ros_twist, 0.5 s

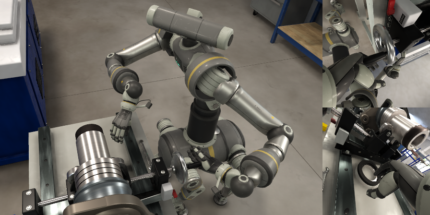R 525 186 123, 13 16 -98, 63 75 21, 42, tips 13 12 105, 18 66 106, 3 66 105, -10 68 102, -23 69 92. L 322 407 225, 45 -77 45, 0 50 86, 39, tips 13 -15 105, 18 -66 106, 2 -67 106, -12 -66 103, -24 -69 93. Camera 679 948 1006, -28 -68 -68, -94 33 6

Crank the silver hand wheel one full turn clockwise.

right_twist: {linear: {x: 0.000, y: 0.000, z: 0.000}, angular: {x: 0.00, y: 0.00, z: 0.00}}
right_gripper: {position: 0.042}
right_thumb: {thumb_x: 0.000, thumb_y: 0.000, thumb_z: 0.000}
right_index: {index_x: 0.000, index_y: 0.000, index_z: 0.000}
right_middle: {middle_x: 0.000, middle_y: 0.000, middle_z: 0.000}
right_ring: {ring_x: 0.000, ring_y: 0.000, ring_z: 0.000}
right_little: {little_x: 0.000, little_y: 0.000, little_z: 0.000}
left_twist: {linear: {x: -0.131, y: 0.062, z: 0.036}, angular: {x: 0.00, y: 0.00, z: 0.00}}
left_gripper: {position: 0.050}
left_thumb: {thumb_x: 0.000, thumb_y: 0.000, thumb_z: 0.000}
left_index: {index_x: 0.000, index_y: 0.002, index_z: 0.001}
left_middle: {middle_x: 0.002, middle_y: -0.001, middle_z: -0.002}
left_ring: {ring_x: 0.000, ring_y: -0.008, ring_z: -0.002}
left_little: {little_x: 0.003, little_y: -0.003, little_z: 0.000}
